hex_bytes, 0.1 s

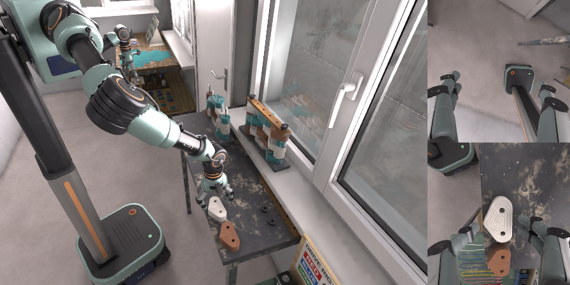R 4 729 569, 5 100 1, 92 -5 38, 67, tips 0 -43 145, 12 41 146, -12 42 147. L -477 605 1378, 0 100 0, 65 0 -76, 126, tips 0 75 145, 12 -74 147, -12 -74 147. Base. Camera 782, 0 62 78, 100 0 0

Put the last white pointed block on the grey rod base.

7F77F880E80080080076D800800800800800800800800800800800800800800800000800800800800800800800800800800800800
